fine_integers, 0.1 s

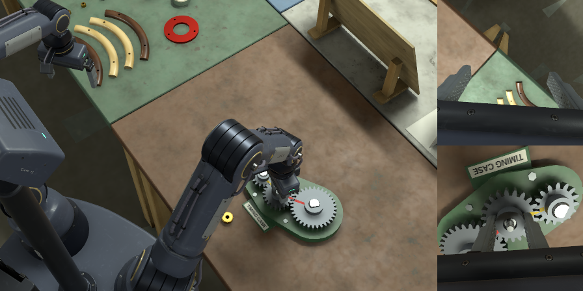R 455 -268 66, 1 0 -100, 57 82 0, 37. L 383 300 250, 0 0 -100, -26 97 0, 108. Camera -258 -590 1569, 43 30 -85, 53 -85 -4
45478,-26796,6614,9280,29923,-7,3707,38309,30046,25018,4135,-31094,14,10787

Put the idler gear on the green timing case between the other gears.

45377,-26816,6485,9287,29954,-36,3,38297,30035,25028,4134,-31094,24,10787
